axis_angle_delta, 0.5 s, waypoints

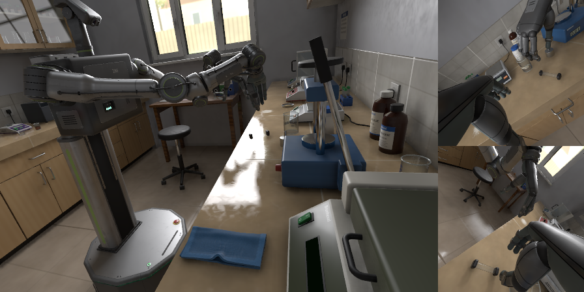R 730 204 157, 13 4 -99, -28 96 0, 50, tips 18 22 148, 25 89 149, 5 90 149, -15 90 145, -32 92 130. L 592 391 163, 0 0 -100, -100 0 0, 114, tips 18 13 147, 25 -124 148, 5 -124 149, -15 -125 145, -33 -123 122. Camera 903 -858 409, -31 87 -37, 95 29 -13

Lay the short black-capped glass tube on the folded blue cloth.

right position: 0.0 0.0 -5.3; gripper: 5.0; thumb: 0.0 0.0 0.0; index: 0.0 0.0 0.0; ring: 0.0 -0.1 0.0; little: 0.0 0.0 0.0
left position: 0.0 0.0 -5.3; rotation: 0.69 -0.71 0.12 0.1
